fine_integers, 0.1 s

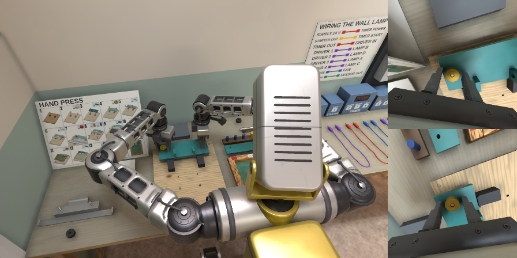R 488 93 65, 0 0 -100, -99 11 0, 42. L 488 268 66, 0 0 -100, -47 -88 0, 42. Base. Camera -216 229 814, 72 -10 -68, -17 -99 -3
48840,9273,6460,20893,-23449,-31,4216,48752,26819,6613,30461,-7655,48,4217,0,0,0

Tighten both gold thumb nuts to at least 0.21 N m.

48840,9273,6360,21698,-22705,-30,4216,48752,26818,6513,30710,-6587,48,4217,8,4,0
